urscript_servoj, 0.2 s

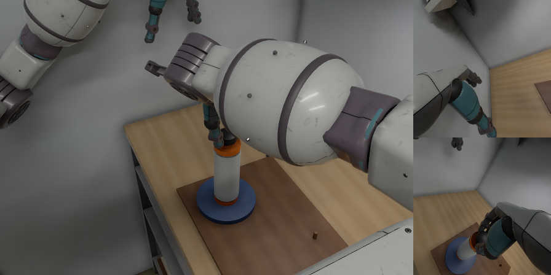R joints 125 27 -99 116 58 -77 88, 663 80 224, -1 2 -100, 99 13 0, 29, tips 20 31 153, 31 81 154, 5 81 154. L joints 78 42 -17 106 46 -105 24, 762 347 342, 0 0 -100, -100 0 0, 119, tips 21 13 152, 30 -130 154, 6 -130 154. Torso joints 456. Camera 192 -350 767, 52 54 -66, 71 -71 -2
servoj([2.1813, 0.4691, -1.7321, 2.0320, 1.0152, -1.3486, 1.5412]) # right
rq_move(192) # right
set_thumb([0.020, 0.031, 0.153]) # right
set_index([0.031, 0.081, 0.154]) # right
set_middle([0.005, 0.081, 0.154]) # right
servoj([1.3693, 0.7278, -0.3015, 1.8489, 0.8003, -1.8396, 0.4227]) # left
rq_move(0) # left
set_thumb([0.021, 0.013, 0.152]) # left
set_index([0.030, -0.130, 0.154]) # left
set_middle([0.006, -0.130, 0.154]) # left
set_torso([0.456])

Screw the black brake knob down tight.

servoj([2.1821, 0.3394, -1.7199, 1.9537, 1.0918, -1.6805, 1.9717]) # right
rq_move(224) # right
set_thumb([0.025, 0.058, 0.145]) # right
set_index([0.029, 0.063, 0.148]) # right
set_middle([0.007, 0.073, 0.151]) # right
servoj([1.3714, 0.7277, -0.3006, 1.8492, 0.8012, -1.8407, 0.4229]) # left
set_torso([0.455])
